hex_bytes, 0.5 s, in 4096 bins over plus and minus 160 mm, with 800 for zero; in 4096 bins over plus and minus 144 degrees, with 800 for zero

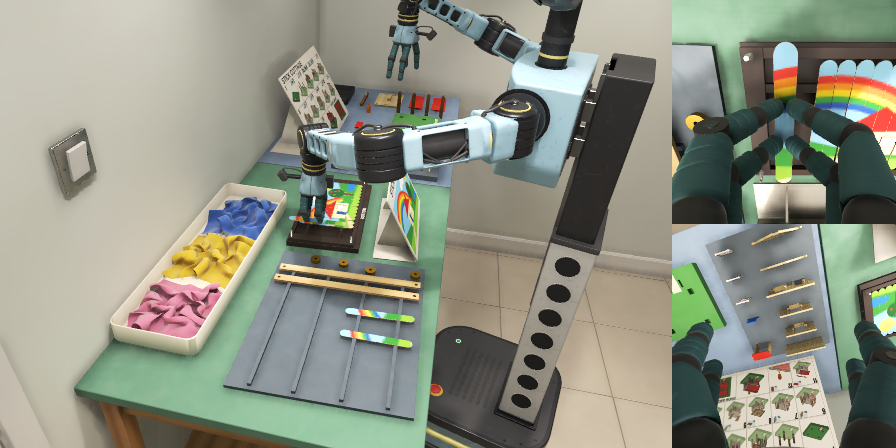R 218 477 1572, 0 100 0, -48 0 -88, 112, tips 19 -66 131, 19 66 131, -19 66 131, -19 -66 131. L -40 726 1117, 0 100 0, 16 0 99, 1, tips 19 9 129, 19 -8 129, -19 -8 129, -19 9 130. Base. Camera 798, 1 56 83, 100 -2 0

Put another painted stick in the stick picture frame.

8008008008008008000008008008008008008008008008008008008007B38B28757CB84F7F9FF9800800800800800800800800800800800800800800800
